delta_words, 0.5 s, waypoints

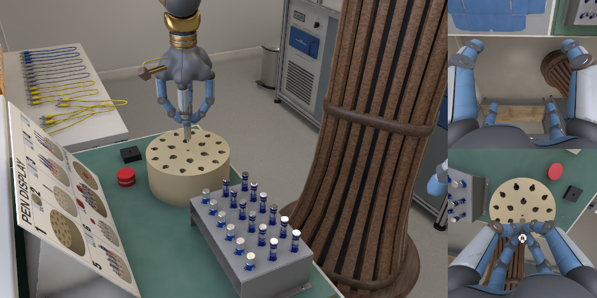R -84 476 853, 0 100 0, 1 0 100, 12, tips 0 -15 179, 16 0 178, 0 16 178, -16 0 178. L 395 333 383, 0 100 0, -95 0 32, 195, tips 0 110 179, 110 0 179, 0 -110 179, -110 0 179. Camera 1482, 1 56 83, 100 -1 0

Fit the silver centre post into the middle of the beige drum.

R down 5 near 1 tipaway 0 close 12t500512494i485499491m500483490r515501491 L down 1 near 1
